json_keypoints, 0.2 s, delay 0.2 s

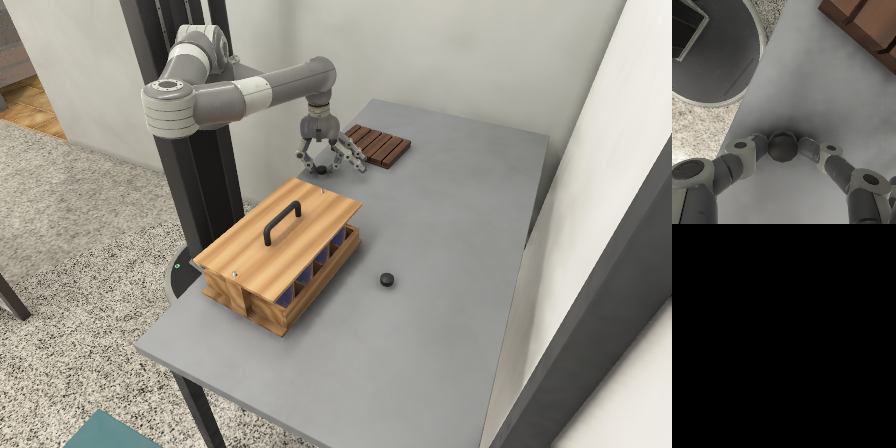R 386 119 24, 2 2 -100, 77 63 2, 29, tips 0 -28 175, 30 123 158, 0 24 177, -30 122 160. Base. Camera 1117 -679 741, -49 57 -66, 76 65 0
{"arm": {"points": [383.6, 117.2, 143.6, 366.9, 103.9, 23.1, 404.6, 134.7, 24.3], "thumb": [0.0, -28.2, 175.2], "index": [30.3, 123.3, 157.9], "middle": [0.0, 23.8, 177.1], "ring": [-30.3, 121.5, 159.9]}, "base": [0.0, 0.0, 0.000]}

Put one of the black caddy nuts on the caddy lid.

{"arm": {"points": [383.7, 117.1, 141.1, 374.4, 109.9, 20.7, 398.6, 129.7, 21.7], "thumb": [0.0, -4.2, 166.2], "index": [30.3, 110.0, 168.3], "middle": [0.0, -10.2, 162.1], "ring": [-30.3, 111.1, 168.0]}}
